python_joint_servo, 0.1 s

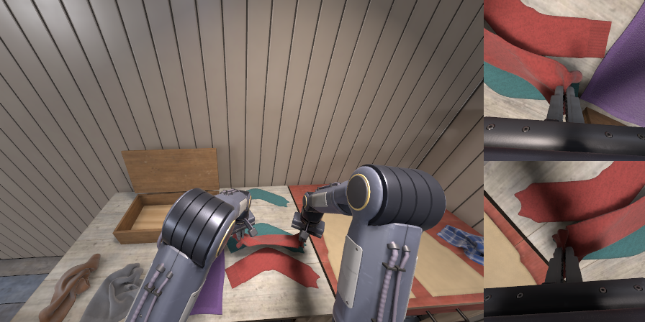R joints -18 30 -36 110 -4 40 21, 422 -292 143, 0 0 -100, 52 86 0, 3. L joints -55 57 -37 91 17 50 40, 453 -31 143, 0 0 -100, -37 93 0, 3. Torso joints 563. Base. Camera 61 -8 796, 83 -6 -56, -8 -100 0
right.servo_j([-0.313, 0.529, -0.628, 1.917, -0.067, 0.696, 0.360])
right.gripper.move(0.003)
left.servo_j([-0.963, 0.995, -0.639, 1.588, 0.296, 0.871, 0.698])
left.gripper.move(0.003)
torso.move(0.563)
base.move(0.000, 0.000, 0.000)

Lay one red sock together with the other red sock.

right.servo_j([-0.301, 0.547, -0.619, 1.903, -0.059, 0.692, 0.356])
left.servo_j([-0.951, 1.007, -0.636, 1.572, 0.297, 0.873, 0.695])
left.gripper.move(0.002)
